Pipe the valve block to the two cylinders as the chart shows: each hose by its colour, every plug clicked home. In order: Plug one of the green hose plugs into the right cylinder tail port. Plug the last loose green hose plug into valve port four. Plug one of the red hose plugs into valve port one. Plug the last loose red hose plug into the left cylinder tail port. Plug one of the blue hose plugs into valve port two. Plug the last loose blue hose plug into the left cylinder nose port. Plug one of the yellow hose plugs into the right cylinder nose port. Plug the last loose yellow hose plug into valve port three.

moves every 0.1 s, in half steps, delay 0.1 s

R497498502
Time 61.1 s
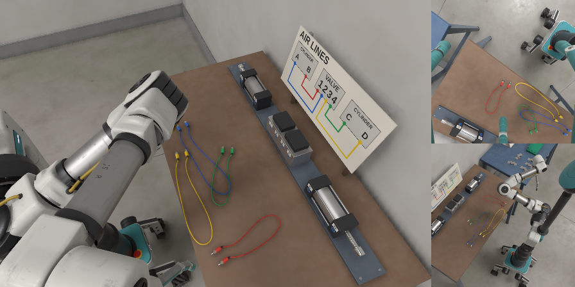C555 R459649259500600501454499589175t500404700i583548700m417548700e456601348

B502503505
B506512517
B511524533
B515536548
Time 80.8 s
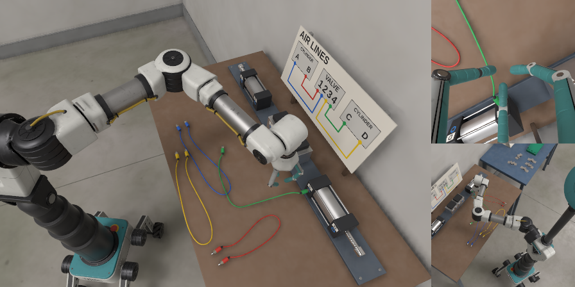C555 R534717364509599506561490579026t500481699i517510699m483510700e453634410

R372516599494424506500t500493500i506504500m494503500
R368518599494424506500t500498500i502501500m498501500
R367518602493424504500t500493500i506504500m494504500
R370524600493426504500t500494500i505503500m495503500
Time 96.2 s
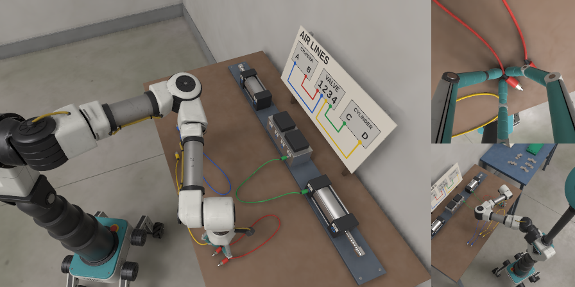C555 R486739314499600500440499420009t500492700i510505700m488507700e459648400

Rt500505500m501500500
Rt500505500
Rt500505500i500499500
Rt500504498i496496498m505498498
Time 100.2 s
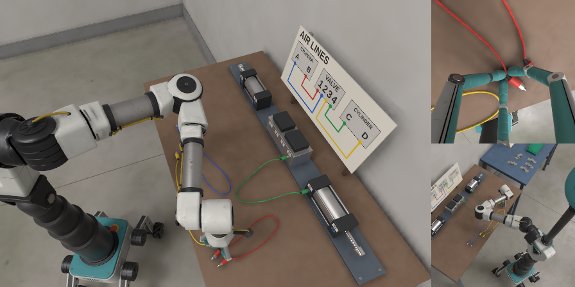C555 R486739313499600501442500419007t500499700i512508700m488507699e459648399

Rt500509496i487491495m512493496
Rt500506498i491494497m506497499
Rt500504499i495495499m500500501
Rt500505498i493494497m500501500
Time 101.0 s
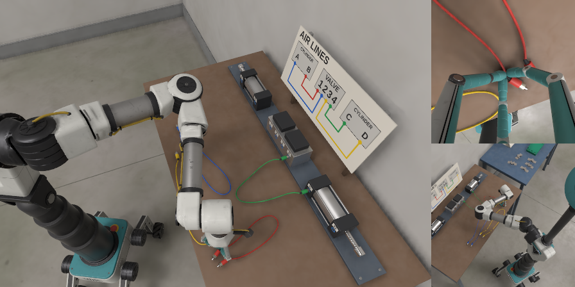C555 R486739313499600501442500419000t500500699i509507699m495502697e459648399

R496482498
R497462499
R501438506498510501500
R505422520498522501500
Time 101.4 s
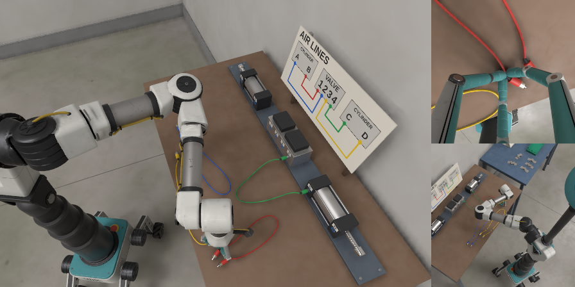C555 R486736313499600501442500419000t500499699i509507699m494502697e459648400

R513434543498546501500t500505498i493494497m502500499
R520458567498568504500i494495498m502500500e468486548
R525480585499586505500i493494497e462486554
R528488593499594505500t500506498i491494497m503499499e459490553
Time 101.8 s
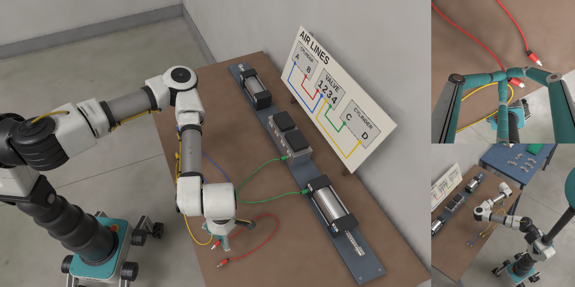C555 R487726318498600499426498433000t500499699i509507700m494503697e456645406

R532490599499598505500t500507497i490493496m504498498e462482547
R531492602499600505500t500508497i489492496m505498498e461482545
R532492604501600506500t500509496i488492495m506497497
R526494602501600506500i487491495m507497497
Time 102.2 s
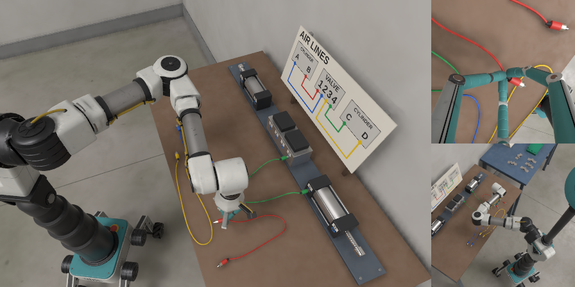C555 R492725334495600500402495480000t500499699i509507700m494503698e448642415

R527494600503598505500
R525494596503598505500
R526492593503600505500
R528492593505600504500i488492495
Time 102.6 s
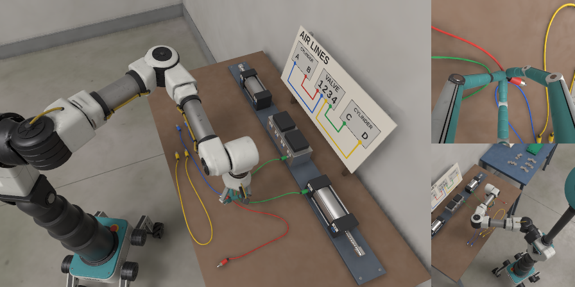C555 R496724351493600504407492535000t500499699i509506699m493504698e443638420

R529494594505600504500
R528496597506600503500
R523498597506600503500
R522496595507600500500
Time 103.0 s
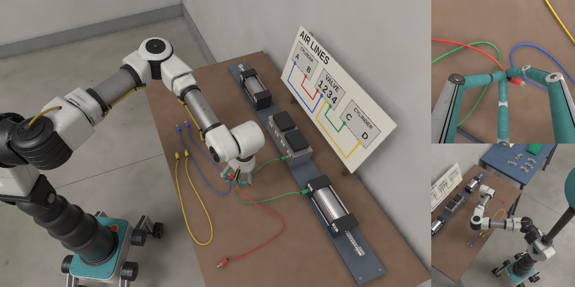C555 R501724367494599510440488579000t500500699i509506699m493504698e439633424

R521496594507598500500e471486521
R522494595507598500500e464492525
R524494594507600500500e465488523
R525492596506600499500e461490525
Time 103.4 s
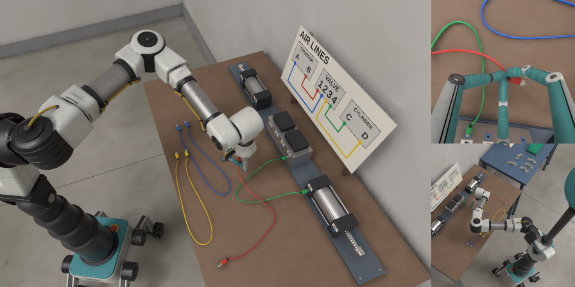C555 R505724384501599515491485598000t500500699i509506699m493504698e432630428

R524494599507600496500t500508497i489493496m507496498e453486527
R525496601507600496500t500507497i490494496m505497498e453494527
R526496602507600496500t500506498i491495497m504498499
R524498599505598497500i492495497m503498499
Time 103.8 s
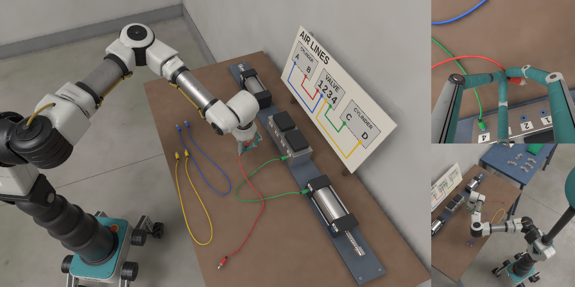C555 R510723400511598515545482587000t500500699i509506699m493504698e424627433

R530502593504590495500t500504499i494496498m502499500
R538510587504580495500t500505498i492495497m503498499
R545520566502556496500t500504499i493496498m503499500
R546526545502534496500
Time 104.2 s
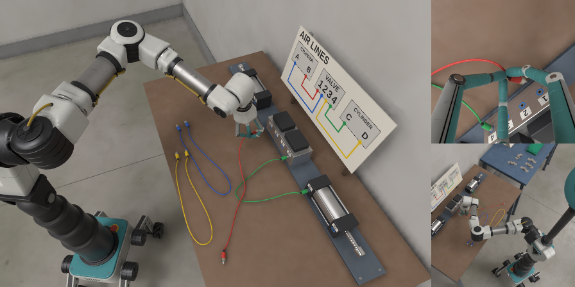C555 R515724415518598510579479558001t500500699i510506700m492505698e417628436

R536520523
Rt500505498m503498499
hold
R499498498
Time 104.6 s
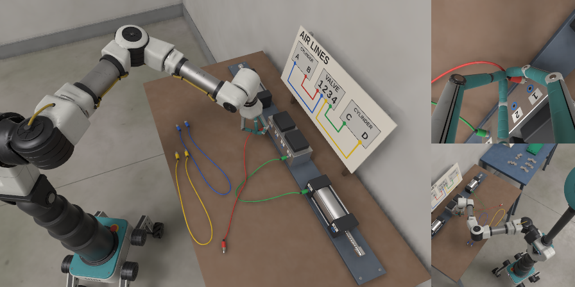C555 R522728422521597507589478540001t500500700i510506700m492505699e420631436

R496498498500500500500m504498499
hold
hold
R497498499503510494500
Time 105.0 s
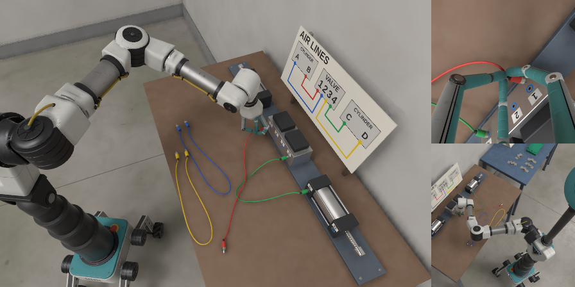C555 R523728422521597507589478540001t500500700i510506700m492505699e420631435

R496498500505518488500
R495500499507526484500
R493500500506526483500
R495498499505520485500
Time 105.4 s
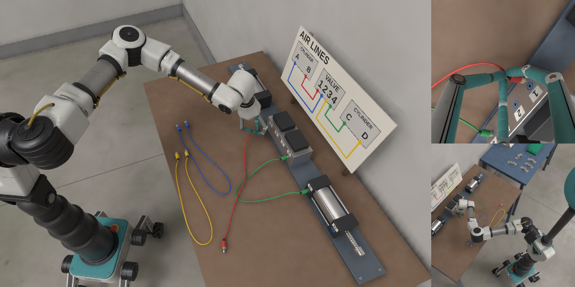C555 R523728423528596507591471531001t500500700i510506700m492505699e417632437

hold
hold
hold
hold
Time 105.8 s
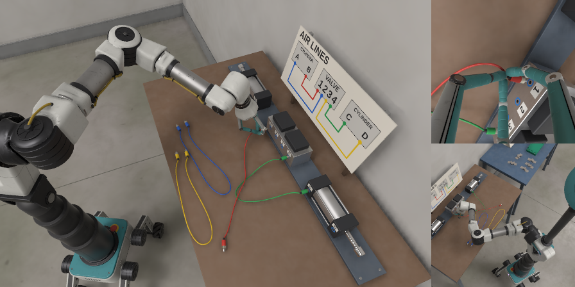C555 R523728423533594507591466524001t500500700i510506700m492505699e413633438

R505498501i492495497
R514498504i491495497m504497498
R522498506t500506498
R526496506
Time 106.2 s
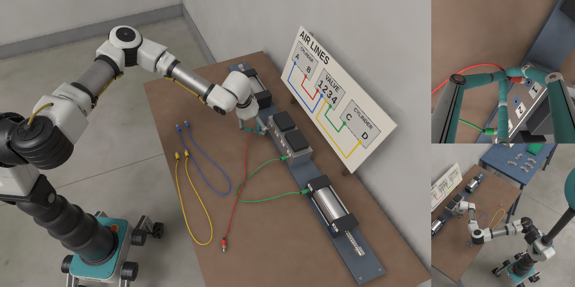C555 R524729423533594507591466524001t500500700i510506700m492505699e413633438

R526496506
R527494507t500507497i491495496m505497498
R528494509t500510496i490496496m507497498
R529494511t500513495i489497496m507497498
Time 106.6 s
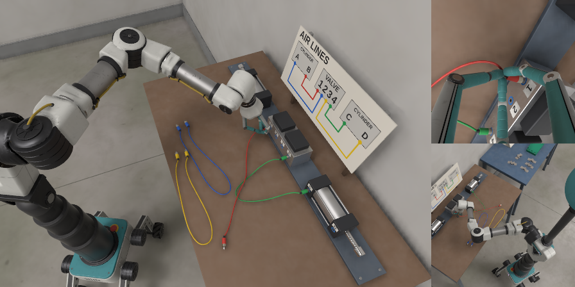C555 R528729424532594507591467524001t500494701i508500699m493502698e417634437

Rt500517494i489499496m506498498
Rt500520493i487499496m508499497
R508496502t500522492i486500495m509499497
R496496500
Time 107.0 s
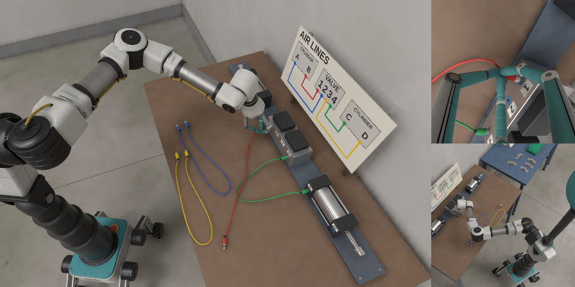C555 R529729425531595506591468524003t500490702i507497698m495499697e419634436

R489496497
R484496496i486499495
R488496495
hold
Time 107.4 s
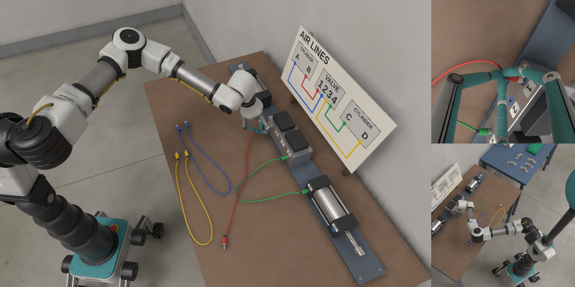C555 R527729424532594507591467524000t500496701i507501699m495501697e418634437

hold
hold
R504494500
R511494503
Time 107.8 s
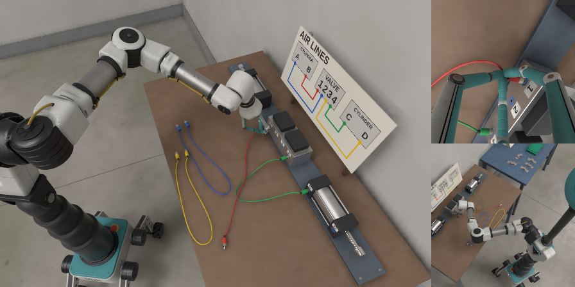C555 R527729424533594507591466524000t500497700i507502699m495502697e416633437

R519492505
R526492508
R531492510
R534492511
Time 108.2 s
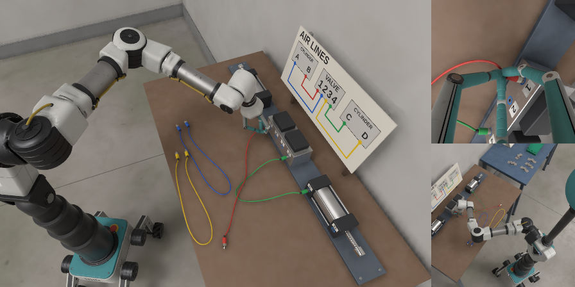C555 R528728424532595507591467524000t500494701i507499698m495499697e418634436

R532490507
R529490506
R523492508
R521494509
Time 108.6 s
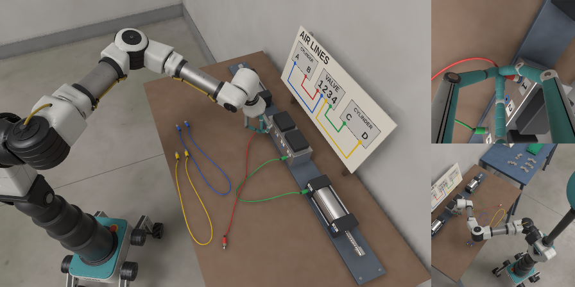C555 R529728425531595506592468524005t500488703i507494697m496496696e421634435

R521496504
R522498501
hold
R518498503501502495500
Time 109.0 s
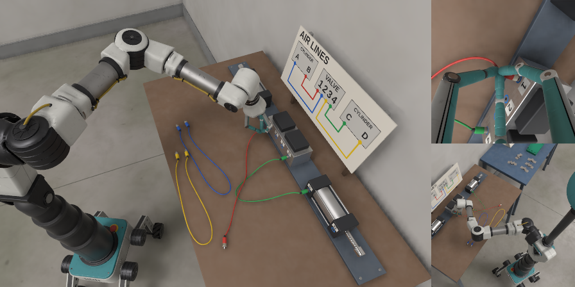C555 R530728425531595507592468525006t500487703i507494697m497495696e421634435

R507500500
R496502498
R485502495
R483502494
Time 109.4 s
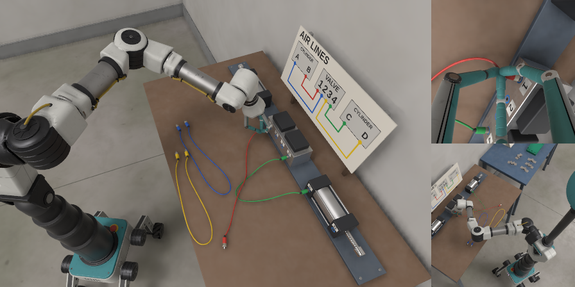C555 R529728425532594507591467524001t500490703i507497697m497498696e420634435

R485502495
Rt500515495i491500498m502499500
hold
Rm501497500
